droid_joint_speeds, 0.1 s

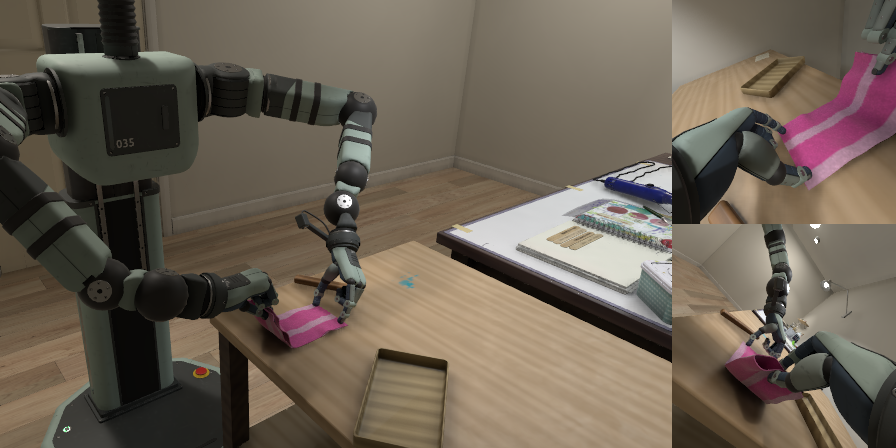R joints 95 20 38 78 -34 -31 -85, 508 32 66, -1 55 -84, 1 84 55, 0, tips 12 31 105, 14 42 105, 5 38 53, -8 35 47. L joints 78 62 75 110 18 18 -48, 503 170 12, 0 -52 -85, -100 -1 0, 38, tips 13 -5 104, 13 -74 105, 5 -37 62, -8 -34 55. Torso joints 663. Camera 1144 -387 544, -69 61 -39, 64 76 5

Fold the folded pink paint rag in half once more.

[0.24, -0.13, -0.08, 0.12, 0.26, 0.11, 0.11, 1.00, 0.000, 0.000, 0.000, 0.000, 0.000, 0.000, 0.000, 0.000, 0.000, 0.000, 0.016, -0.005, 0.00, -0.01, 0.00, 0.00, 0.01, 0.01, 0.01, 0.50, 0.000, 0.000, 0.000, 0.000, 0.000, 0.000, 0.000, 0.000, 0.000, 0.000, 0.000, 0.000, -0.001]
